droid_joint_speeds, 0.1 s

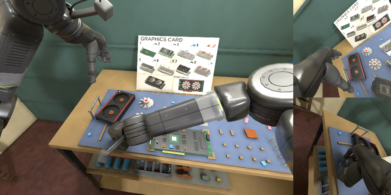R joints 106 0 -113 103 55 -45 69, 394 166 17, 0 0 -100, 58 81 0, 3, tips 18 34 106, 19 58 108, 7 44 64, -10 41 57, -22 41 52. L joints 92 41 -41 111 65 -116 51, 489 210 302, 0 0 -100, -100 0 0, 96, tips 15 12 123, 21 -106 124, 4 -106 125, -13 -107 122, -28 -104 102. Torso joints 203. Base. Camera 148 15 514, 73 12 -68, 14 -99 -2

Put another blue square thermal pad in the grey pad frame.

[0.01, 0.01, 0.01, 0.00, 0.02, 0.00, -0.02, 1.00, 0.000, 0.000, 0.000, 0.002, -0.012, 0.001, 0.000, 0.000, 0.000, 0.000, 0.000, 0.000, -0.003, 0.009, -0.008, 0.00, 0.00, 0.00, 0.00, 0.00, 0.00, 0.00, 0.00, 0.000, 0.000, 0.000, 0.000, 0.000, 0.000, 0.000, 0.000, 0.000, 0.000, 0.000, 0.000, 0.000, 0.000, 0.000, 0.001, 0.000, 0.000, 0.00]
